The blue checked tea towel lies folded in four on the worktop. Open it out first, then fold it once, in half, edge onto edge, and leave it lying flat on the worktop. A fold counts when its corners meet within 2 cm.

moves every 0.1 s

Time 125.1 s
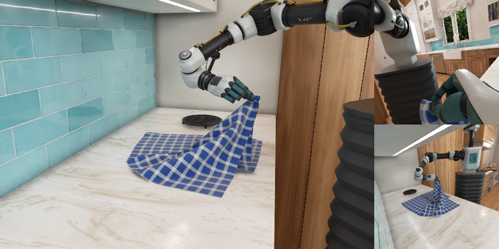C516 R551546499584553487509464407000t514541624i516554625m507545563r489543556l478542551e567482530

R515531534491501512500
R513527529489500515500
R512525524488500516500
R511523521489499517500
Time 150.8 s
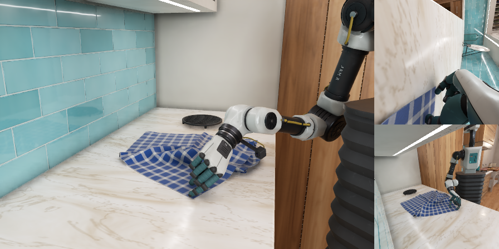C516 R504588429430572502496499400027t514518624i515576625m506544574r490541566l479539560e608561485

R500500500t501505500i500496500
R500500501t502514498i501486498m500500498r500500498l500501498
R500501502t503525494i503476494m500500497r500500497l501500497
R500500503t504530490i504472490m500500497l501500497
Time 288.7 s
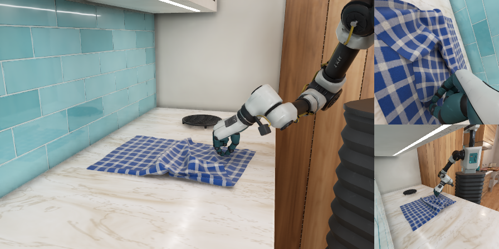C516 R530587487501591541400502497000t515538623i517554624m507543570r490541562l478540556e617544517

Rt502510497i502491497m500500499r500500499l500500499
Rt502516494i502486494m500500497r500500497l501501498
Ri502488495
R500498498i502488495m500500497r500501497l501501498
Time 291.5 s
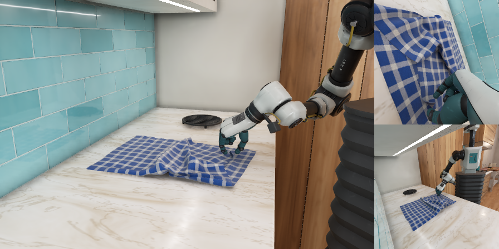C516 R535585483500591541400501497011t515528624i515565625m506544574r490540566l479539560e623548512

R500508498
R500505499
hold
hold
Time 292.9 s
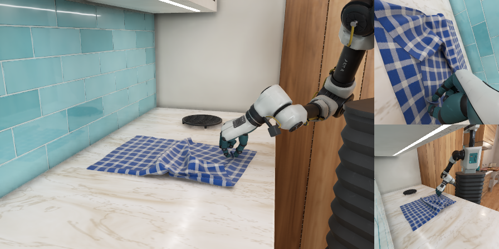C516 R536587483500591541400501497001t515535625i516558626m506544575r490540566l478539560e624549511

Rt500505500i501494500m500500499r499500500l501500500
Ri500497501
Ri500497501m500500501r500500501
Rt500505500i501494499
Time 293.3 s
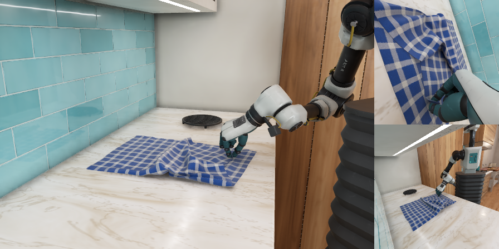C516 R536587483500591541400501497000t515539625i516553626m506544574r490540566l479539560e624549511

Rt500506499i501494498
Rt500508499
Rt500508497i501492497
Rt502517493i503482493m500500497r500500497l500500498
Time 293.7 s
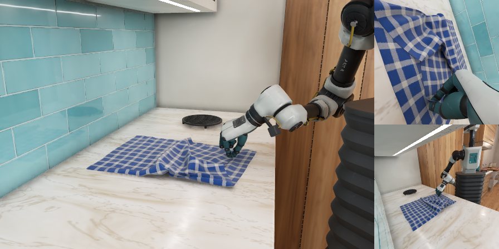C516 R536587483500591541400501497000t515541625i516553626m506544574r490540566l479539560e624549511

Rt503525488i505474488l500500497
Rt503527487i504473487m500500497r500500497
Rm500500497r500500497l501501497
Ri504475487m500500497r500500497
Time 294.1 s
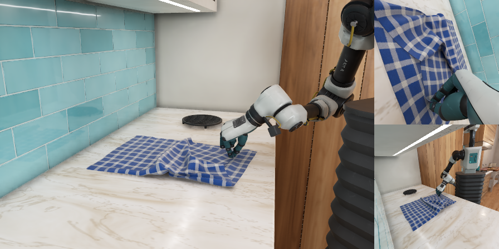C516 R536587483500591541400501497000t514541624i517550625m506544570r490540562l479539556e624549511

Rt504527488m500500497r500500497l501501498
R500498498i505475487m500500497r500500497l500500498
R500496498m500500497l500500498
R501494499m500500497r500501497l500500498
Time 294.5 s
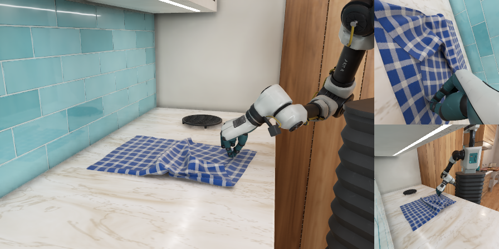C516 R536587483500591541400501497000t513541624i517550625m506544566r490540559l479540553e624549511

R502492500m500500497l500501498
R503491500m500501498
R503490500m500501498r499501499
R505491501l500501499
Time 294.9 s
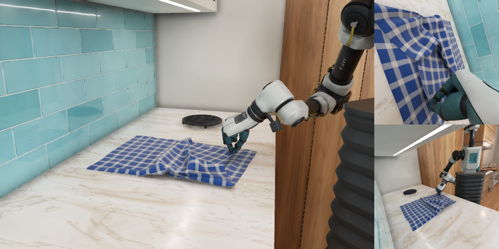C516 R537583484500591541400501497000t513541624i517550625m506545563r490541557l479541552e623546514

R506492502r499501499
R505495500r500502499
R502497499
hold
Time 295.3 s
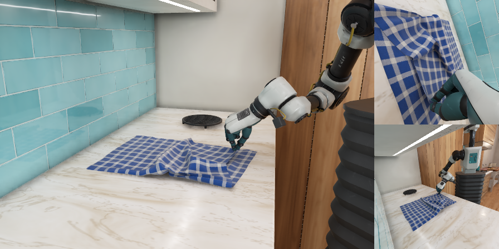C516 R539582485500591541400501497000t513541624i517550625m506545563r490543556l478542551e623543518

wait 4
R499499498
hold
hold
hold
R504500501501501502500
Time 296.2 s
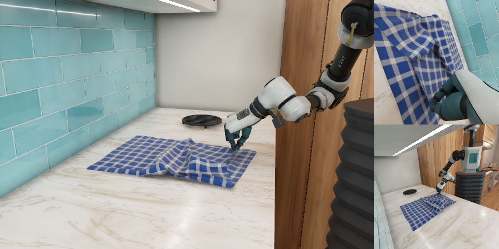C516 R538582485500591541400501497000t513541624i517550625m506545563r490543556l478542551e623543518

R509500505502502504500
R512500507502502504500
R512500507502502504500
R512500507502502505500
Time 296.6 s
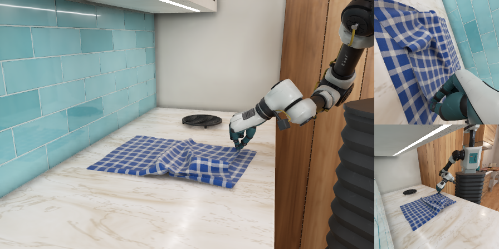C516 R542582488496590543400496500000t513541624i517550625m506545563r490543556l478542551e629540520

R512501507502502504500
R511501508502501504500
R511501508502500503500
R511501508502500503500
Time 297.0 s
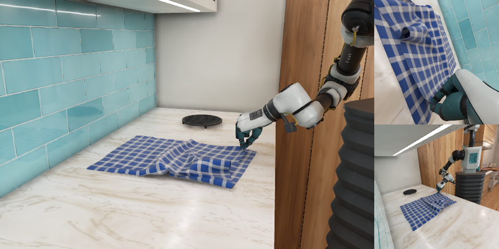C516 R547582492492589545400490501000t513541624i517550625m506545563r490543556l478542551e634535523

R511502508502500503500
R510502507501500503500
R509501506501500502500
hold
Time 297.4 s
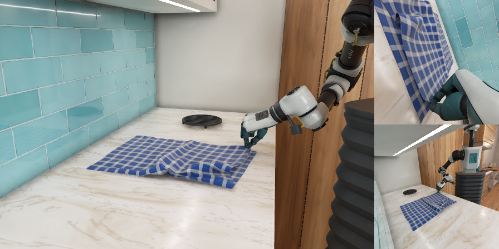C516 R551583496488588547401487501000t513541624i517550625m506545563r490543556l478542551e638529527

hold
R500499498
hold
hold
R502501498501500498500
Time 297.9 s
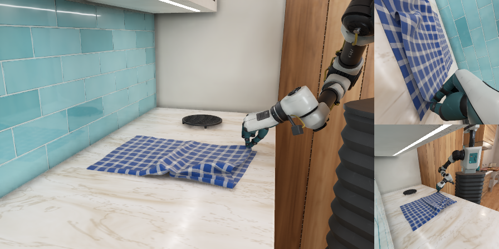C516 R552583496489587547401487501000t513541624i517550625m506545563r490543556l478542551e638528527

R503503499503500495500
R504504499504500493500
R505504498504500492500
R505504497503500492500
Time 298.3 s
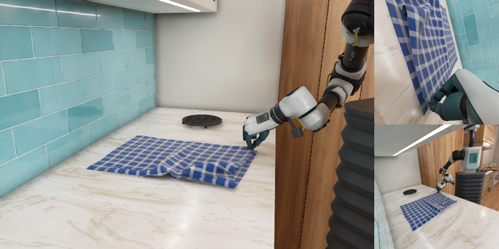C516 R554585496497586551400496500000t513541624i517550625m506545563r490543556l478542551e639532524

R504504497502500494500
R502503498502500496500
R502503499i505475487
R503501499501500499500t504519492i503482492m500500503r500499502l500499501
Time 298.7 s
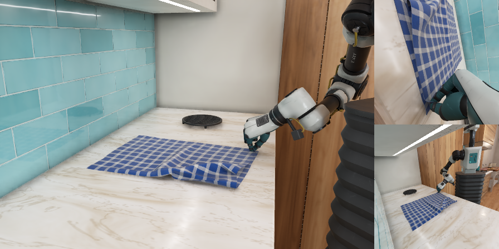C516 R555587496501585553400501500000t513542624i517550625m506545563r490543556l478542551e640536521

R505500498t503506498i501496498m500499506r500498505l501498505
R505499498t502491500i498512501m500499510r500496507l500499505
R505499498t502495500i499507500m500499508r500498507l501498507
R505499498t502486500i498515499m500500505
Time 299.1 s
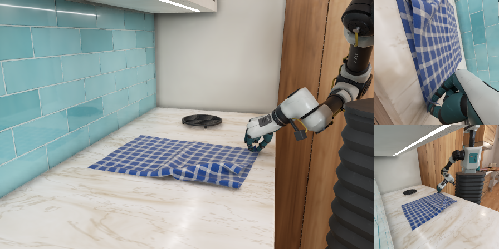C516 R557587496501585553400501500000t515536624i516558626m506543573r490540564l479539558e643535520

R505499498t500490500i498513499m500500502r500501503
R506499499t500494500i498512499l500500501
R508499500i499502500r500500501
R508499499i500497501
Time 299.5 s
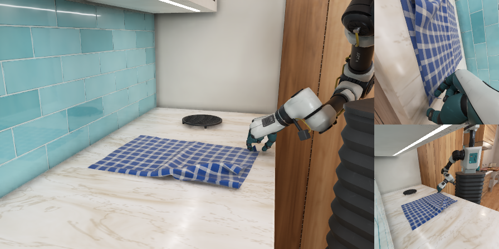C516 R560587497501585553400501500013t515528624i515569625m506543574r490540566l479539560e646534519

R507499499
R506499499i500497500
R504498499500501500500t499493500i500505500
R502490498501505502500
